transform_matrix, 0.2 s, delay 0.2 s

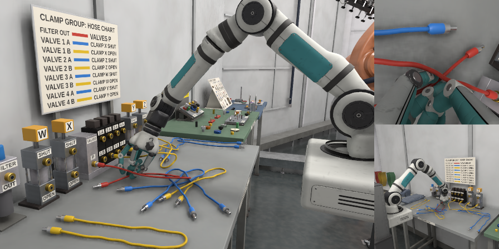R 695 75 26, 28 39 -88, 94 -32 15, 14, tips 0 -9 146, -20 7 93, 16 21 146, -1 10 146, 12 4 124. Base. Camera 159 806 393, 40 -89 -22, -91 -41 1
matrix: 0.218 0.936 0.277 0.695 0.863 -0.318 0.394 0.075 0.456 0.153 -0.877 0.026; gripper: 0.014; thumb: 0.000 -0.009 0.146; index: -0.020 0.007 0.093; middle: 0.016 0.021 0.146; ring: -0.001 0.010 0.146; little: 0.012 0.004 0.124
base: 0.000 0.000 0.000

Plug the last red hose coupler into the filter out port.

matrix: 0.179 0.949 0.259 0.697 0.872 -0.275 0.405 0.082 0.456 0.153 -0.877 0.026; gripper: 0.000; thumb: 0.000 -0.004 0.144; index: -0.020 0.007 0.094; ring: -0.003 0.003 0.144; little: 0.013 0.004 0.124
